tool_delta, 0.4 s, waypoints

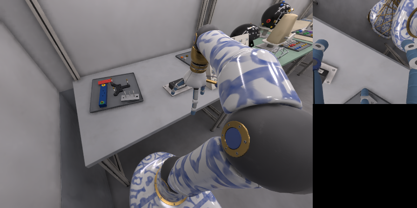R 152 373 386, 0 100 0, -87 0 -50, 142, tips 0 -82 147, 71 41 147, -71 41 147. Base. Head -30 47. Camera 532, 0 73 68, 100 0 0

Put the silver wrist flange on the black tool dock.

R499500500500500500500 B553510500
